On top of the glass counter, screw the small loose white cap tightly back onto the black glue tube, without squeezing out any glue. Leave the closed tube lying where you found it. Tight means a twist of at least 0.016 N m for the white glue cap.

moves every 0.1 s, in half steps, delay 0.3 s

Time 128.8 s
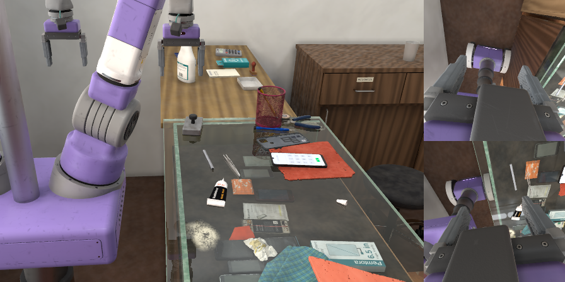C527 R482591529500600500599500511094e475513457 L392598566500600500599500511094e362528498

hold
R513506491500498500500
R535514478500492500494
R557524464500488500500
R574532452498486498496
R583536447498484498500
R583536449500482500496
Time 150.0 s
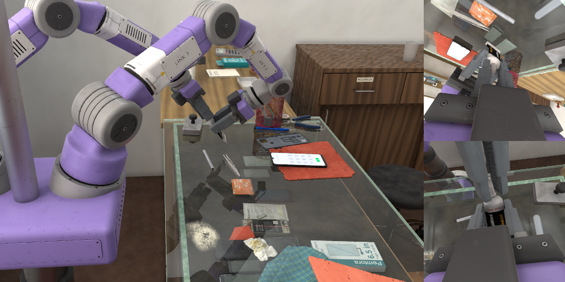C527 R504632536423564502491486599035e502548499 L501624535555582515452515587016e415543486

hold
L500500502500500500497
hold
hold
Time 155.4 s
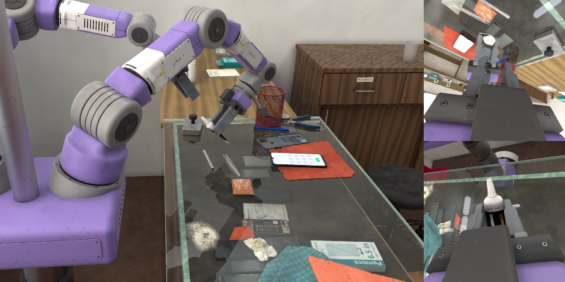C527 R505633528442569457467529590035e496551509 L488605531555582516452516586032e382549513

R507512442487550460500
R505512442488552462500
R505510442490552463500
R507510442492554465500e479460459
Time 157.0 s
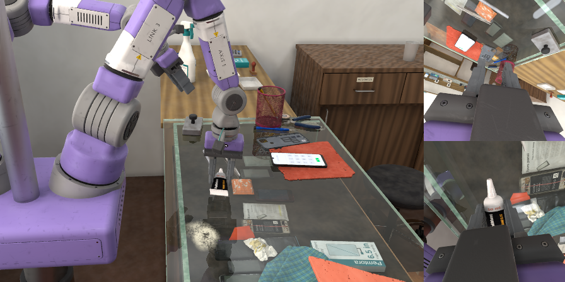C527 R510649483496600498600504494035e485521476 L486602531555582516452516586032e380548513

hold
R498500502500500500500
hold
hold
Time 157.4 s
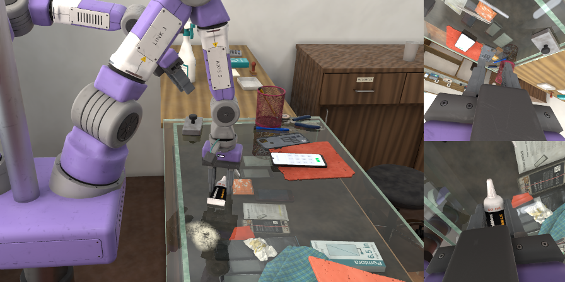C527 R510654483500600501598500482035e489524478 L486602531555582516452516586032e380548513

hold
hold
R502478500
R502460500
R498458500
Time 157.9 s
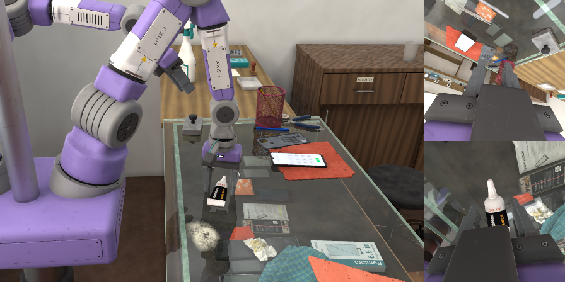C527 R510654483500600501598500482057e489524478 L486602531555582516452516586032e380548513

R498466500
R500468500e486482452
R500470500e497488427
R498470500500500502500e512498397
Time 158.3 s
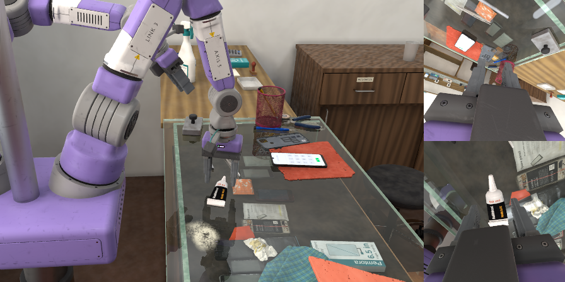C527 R510646483500600501598500482057e484519474 L486602531555582516452516586032e380548513

R498462498e514506379
R502446496e500508385
R504446498498500498500e488506416
R502460500
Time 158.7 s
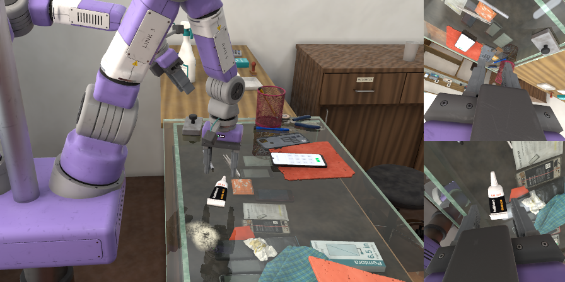C527 R510641484499600501598501483057e483517458 L486602531555582515452516586032e380548513

R500478502
R500492500500500500500
R500500500
hold
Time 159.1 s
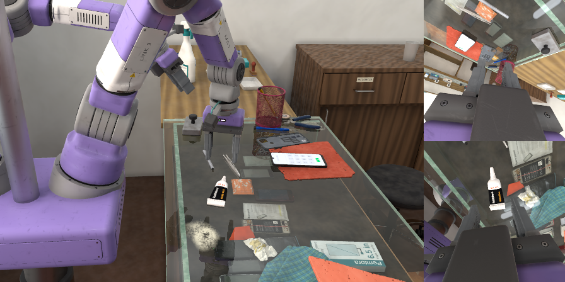C527 R510630483500600501598500483057e482518438 L486602531555582516452516586032e380548513

hold
hold
hold
hold
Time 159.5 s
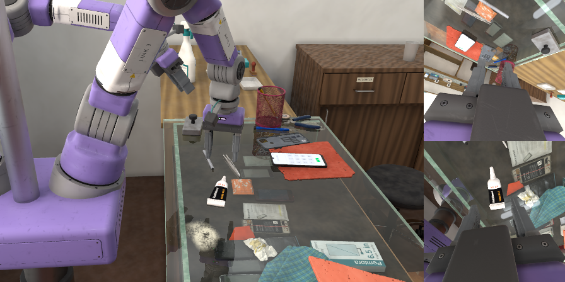C527 R510629483500600501598500483057e482518437 L486602531555582516452516586032e380548513

hold
hold
hold
hold
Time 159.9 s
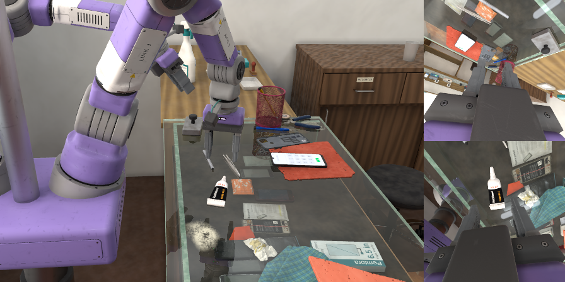C527 R510629483500600501598500483057e482518437 L486602531555582516452516586032e380548513

hold
hold
hold
hold
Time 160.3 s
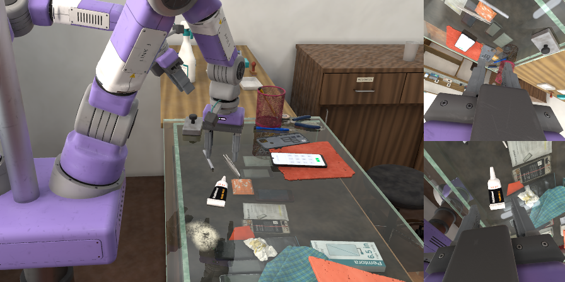C527 R510629483500600501598500483057e482518437 L486602531555582516452516586032e380548513

done
